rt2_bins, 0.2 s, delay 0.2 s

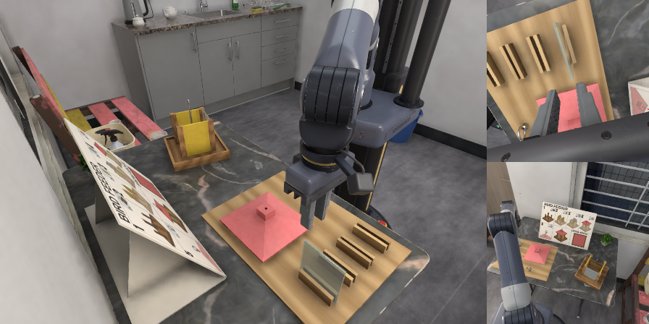R 599 258 174, 0 0 -100, 100 -8 0, 24. Base. Camera 925 451 545, -54 -62 -57, -74 68 -4

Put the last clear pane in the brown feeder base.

0 130 134 115 128 128 128 200 128 128 128
